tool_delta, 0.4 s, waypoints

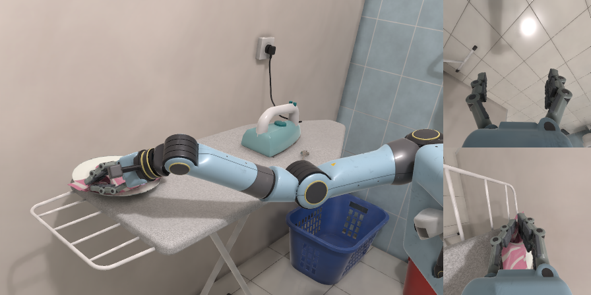R -225 490 867, -82 52 24, -40 -82 41, 3. L 169 839 510, 0 100 0, 7 0 -100, 104. Camera 1426, 5 39 92, 99 -12 0

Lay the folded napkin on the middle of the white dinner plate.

R493507507501502499497 L500500500
